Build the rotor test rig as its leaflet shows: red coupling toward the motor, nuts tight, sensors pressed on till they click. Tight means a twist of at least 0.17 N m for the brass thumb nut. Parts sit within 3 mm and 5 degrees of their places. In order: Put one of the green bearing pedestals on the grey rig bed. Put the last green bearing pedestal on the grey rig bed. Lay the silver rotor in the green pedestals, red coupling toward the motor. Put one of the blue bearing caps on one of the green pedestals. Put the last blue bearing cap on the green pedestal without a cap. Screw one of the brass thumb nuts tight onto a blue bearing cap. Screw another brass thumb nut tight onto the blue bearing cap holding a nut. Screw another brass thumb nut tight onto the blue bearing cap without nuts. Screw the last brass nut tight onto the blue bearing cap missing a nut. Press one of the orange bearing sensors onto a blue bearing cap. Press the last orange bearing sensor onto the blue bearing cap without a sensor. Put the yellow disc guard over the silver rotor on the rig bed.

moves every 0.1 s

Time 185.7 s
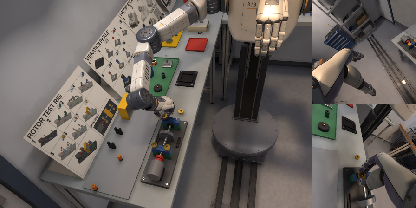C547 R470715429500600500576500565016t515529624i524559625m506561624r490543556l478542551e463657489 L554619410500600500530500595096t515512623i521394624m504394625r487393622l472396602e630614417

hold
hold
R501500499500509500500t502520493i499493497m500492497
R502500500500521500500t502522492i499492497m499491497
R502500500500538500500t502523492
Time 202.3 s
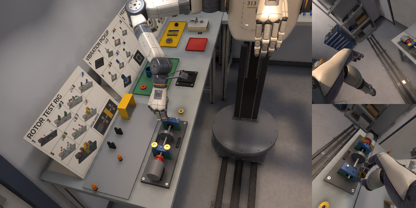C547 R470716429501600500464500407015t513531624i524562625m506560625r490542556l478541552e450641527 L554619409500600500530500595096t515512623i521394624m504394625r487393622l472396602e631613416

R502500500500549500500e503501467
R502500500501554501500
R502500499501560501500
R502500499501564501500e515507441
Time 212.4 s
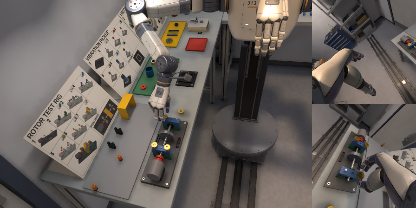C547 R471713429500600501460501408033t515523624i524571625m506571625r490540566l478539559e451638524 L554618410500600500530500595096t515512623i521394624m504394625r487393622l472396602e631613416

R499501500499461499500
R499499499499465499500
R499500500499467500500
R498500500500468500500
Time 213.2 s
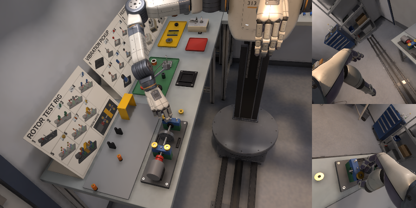C547 R470714429499600501553501415033t515523624i524571625m506571625r490540566l478539559e450641525 L554618410500600500530500595096t515512623i521394624m504394625r487393622l472396602e631613416

R501500500500455499500
R501500500500447500500
R501500499500442500500e510507450
R500500499500441500500
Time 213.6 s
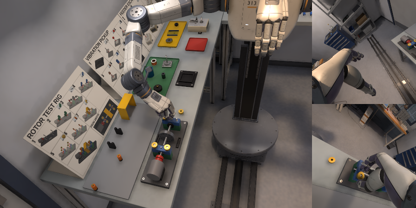C547 R470714429500600500595500467033t515523624i524571625m506571625r490540566l478539559e453644511 L554618410500600500530500595096t515512623i521394624m504394625r487393622l472396602e631614416

R500501499500440500500e519502444
R500502500500441501500
R501504500501447501500
R500507501501456501500
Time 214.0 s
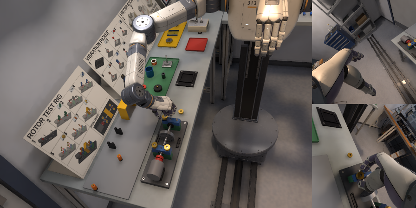C547 R471714429501600499590500545033t515523624i524571625m506571625r490540566l478539559e460646491 L554618410500600500530500595096t515512623i521394624m504394625r487393622l472396602e631613416

R499505500501472501500
hold
hold
hold
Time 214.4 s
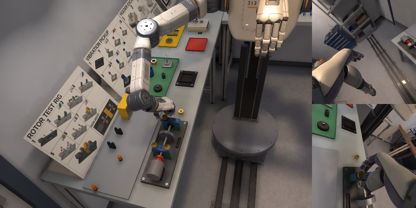C547 R470716429501600500576499565033t515523624i524571625m506571625r490540566l478539559e463647486 L554619409500600500530500595096t515512623i521394624m504394625r487393622l472396602e631613416

hold
R500501500t500504500i500496500m500496500
R500502500
R500502500500502500500t500504500m500495500
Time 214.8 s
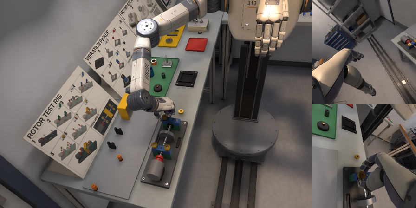C547 R471716429500600500576500565027t515526624i524568625m506568625r490540566l478539559e463647486 L554618409500600500530500595096t515512623i521394624m504394625r487393622l472396602e631613416

R500502500500504500500t500503500i500497500m500495500
R500501500500507500500t500503500i500497500m500496500
R500500500500511500500t500503500i500497500m500495500e496498507
R500500500500519500500t500498500i500497500m500495500
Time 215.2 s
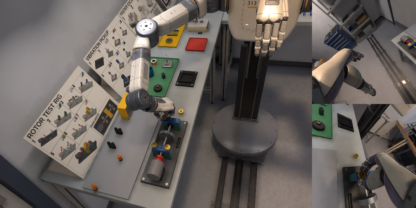C547 R471716429500600500582500558021t515528624i524564625m506563625r490540566l478539559e462647487 L554619409500600500530500595096t515512623i521394624m504394625r487393622l472396602e631613416

R500500500500528500500t500498500i500497500m500495500
R499500501500540500500i500497501m500501500e484498532
R499500501500550500500i500496500
R499500501499554500500i499495500
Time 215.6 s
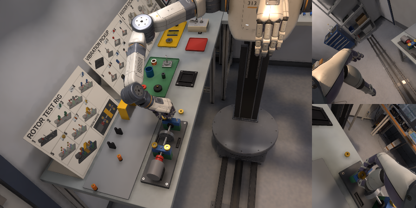C547 R471716429500600501599500511021t515526624i524561626m507563626r490540566l478539559e457646499 L554618410500600500530500595096t515512623i521394624m504394625r487393622l472396602e631613416

R499500500499556500500t500502500i499499500m500498500e483494553
R499500499499555500500t501515497i498493498m499492497r500500499l501500499
R499500499499554500500t503528491i497486495m499486494r500500497l501500497
R499500499499551500500t504534485i497482492m499482491
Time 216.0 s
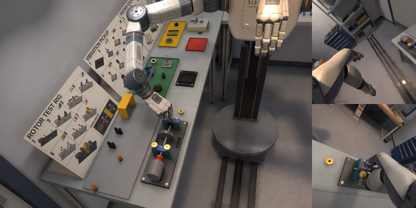C547 R471717429499600501580501440016t515530624i524560626m506562625r490540564l479539558e451644518 L554618410500600500530500595096t515512623i521394624m504394625r487393622l472396602e631613416

R499499499499546500500r500500497l501500497e496490529
R499499499499538500500t503533485i497481492m499480491r500500497l501501498
R499499500499532500500t503530488i497483494m499482492l501501498
R499500500499528500500t503533485i496482492m498480490r500500497l500500498
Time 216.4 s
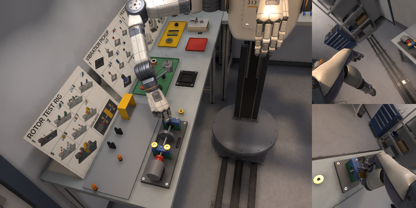C547 R471716429499600500536501407014t515531624i526558625m508562626r490540561l479540555e450641527 L554618410500600500530500595096t515512623i521394624m504394625r487393622l472396602e631613416

R499500500500527499500t503527489i496486494m497483492l500500498
R499500500500527499500t503524491i496488495m498484493r500501497l500500498
R499500500500527500500t504526490m499484492l500501498
R499500501500527500500t504529488i496486494m499482491e500498497 Le500500501
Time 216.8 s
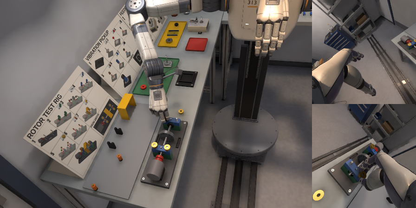C547 R471717429500600500500500400014t515530624i525558625m507562626r491541558l479540552e450640529 L554618409500600500530500595096t515512623i521394624m504394625r487393622l472396602e631613416

R499500501501527500500t504526490i496487495m498484492r499501499l500501499
R499500500500527500500r499501499l500501499
R499500500500528500500t504529488i496485493m500482491
R499499501500528500500t503528489i497485494m500484492r500501499
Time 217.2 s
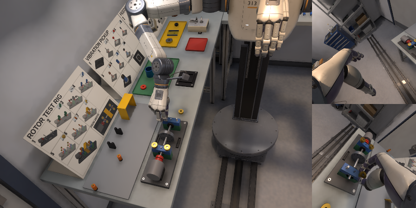C547 R471716429500600500463500407014t516531624i524559625m505561625r490542556l478541551e450641525 L554618409500600500530500595096t515512623i521394624m504394625r487393622l472396602e631613416

R499500501501527500500t502525490i497486494m500485493
R500500501501527500500t502529488i497484494m499483492r500501499
R500499501500527500500t503532486i496482493m500482491
R500500501500527500500t502531487i496483493e503499477
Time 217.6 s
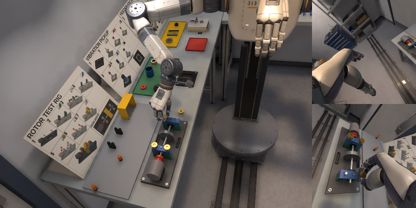C547 R470716429500600500431500427014t516531624i524559626m506561626r490543556l478541551e451642518 L554619409500600500530500595096t515512623i521394624m504394625r487393622l472396602e631613416

R500500501501527500500t502525490i497486494m500485493
R500500501501527500500t502529488i498484493m498483492
R501500502501526500500t501524491i498487495m498486494
R501500502500527500500t502527489i497486494m499484492
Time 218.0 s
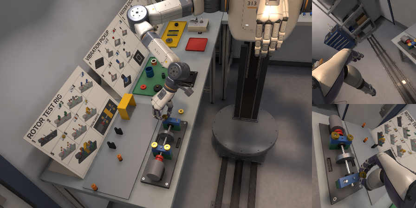C547 R470716429500600500410500457014t516531624i525558625m506561626r490543556l478541551e453642509 L554619409500600500530500595096t515512623i521394624m504394625r487393622l472396602e631613416

R501500502501527500500t503531487i496484493m499482491e508500474
R501500501501527500500t503534485i496482492m499480490
R501500501501527500500
R501500502500527500500
